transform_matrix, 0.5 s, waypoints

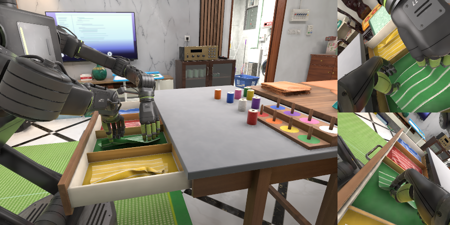R 296 8 683, 0 0 -100, -16 99 0, 0, tips 15 42 123, 21 56 125, 4 55 124, -13 52 121, -28 54 109. L 432 31 688, -2 14 -99, -16 98 14, 29, tips 15 -25 125, 21 -69 126, 4 -69 125, -13 -69 121, -27 -71 110. Base. Camera 521 -692 1041, 1 94 -33, 100 -2 -2
right matrix: -0.987 -0.162 -0.003 0.296 -0.162 0.987 -0.001 0.008 0.003 -0.001 -1.000 0.683; gripper: 0.000; thumb: 0.015 0.042 0.123; index: 0.021 0.056 0.125; middle: 0.004 0.055 0.124; ring: -0.013 0.052 0.121; little: -0.028 0.054 0.109
left matrix: -0.987 -0.156 -0.025 0.432 -0.158 0.977 0.143 0.031 0.002 0.145 -0.989 0.688; gripper: 0.029; thumb: 0.015 -0.025 0.125; index: 0.021 -0.069 0.126; middle: 0.004 -0.069 0.125; ring: -0.013 -0.069 0.121; little: -0.027 -0.071 0.110
base: 0.000 0.000 0.000

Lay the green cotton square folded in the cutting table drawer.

right matrix: -0.987 -0.162 -0.002 0.296 -0.162 0.987 -0.002 0.008 0.003 -0.001 -1.000 0.683; thumb: 0.016 0.050 0.120; index: 0.020 0.050 0.123; ring: -0.013 0.052 0.122
left matrix: -0.986 -0.163 -0.015 0.430 -0.164 0.985 0.051 0.028 0.006 0.053 -0.999 0.655; gripper: 0.028; thumb: 0.015 -0.026 0.125; index: 0.021 -0.068 0.126; middle: 0.004 -0.068 0.125
